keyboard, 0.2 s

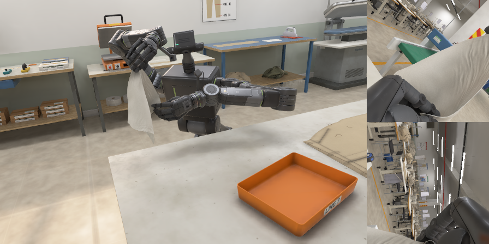R -175 185 929, -60 56 -58, 43 -39 -82, 0, tips 14 41 125, 23 48 125, 6 47 126, -13 47 122, -28 49 109. L -126 354 993, -95 17 26, 26 -1 97, 0, tips 16 -44 125, 25 -54 127, 4 -51 126, -13 -47 121, -28 -48 109. Camera 1407, -2 39 92, 100 6 0

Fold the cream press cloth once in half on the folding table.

R> f2 w2 e3 l3 L> d12 f1 s15 i1
